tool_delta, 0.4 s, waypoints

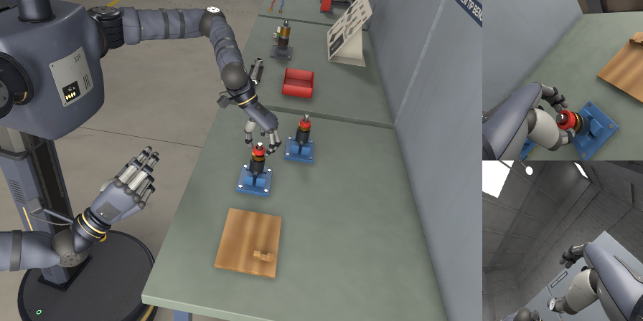R -159 492 608, 40 -30 87, 56 -67 -49, 62, tips 15 8 124, 23 85 125, 6 85 125, -10 40 66, -22 39 59. L 108 664 907, -1 100 0, -91 0 41, 38, tips 15 -20 124, 24 -74 125, 6 -73 125, -10 -40 66, -22 -39 59. Base. Camera 797, 5 62 78, 100 -8 0

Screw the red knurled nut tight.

R500500499500500500499t500500500i500500500m500501500r500500500l500500500 L500497500500500414495t500497500i500503500m500504500r500500500l500500500 B500500500
